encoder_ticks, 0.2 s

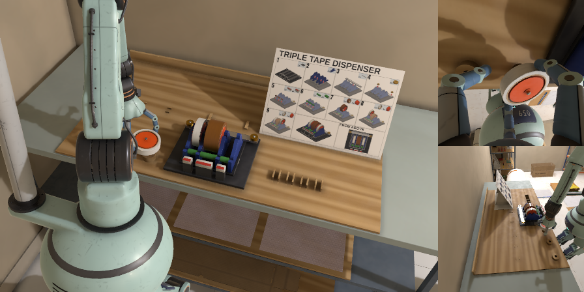R joints -25 23 130 -25 32 156, 296 100 78, -8 -22 -97, -31 -92 23, 89, tips 0 -46 147, 51 22 147, -51 23 147. Torso joints 280. Base. Camera -612 -445 1035, 69 21 -69, 32 -95 3
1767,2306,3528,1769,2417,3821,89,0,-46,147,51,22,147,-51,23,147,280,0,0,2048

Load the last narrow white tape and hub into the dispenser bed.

1765,2294,3523,1779,2434,3811,74,0,-46,147,33,19,146,-34,19,146,280,0,0,2048
